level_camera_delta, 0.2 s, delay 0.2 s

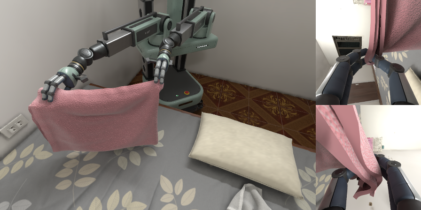R -384 404 408, -26 14 -96, -4 -99 -14, 4, tips 0 -11 144, 12 9 149, -12 11 147. L 9 401 512, -16 14 -98, 2 99 14, 1, tips 0 12 146, 12 -8 148, -12 -5 148. Camera 775, 1 73 69, 100 -1 0

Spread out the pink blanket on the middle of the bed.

R500498500500500500496t500528484i500473485m500476488 L500498501500500500499t500469482i500525486m500526485
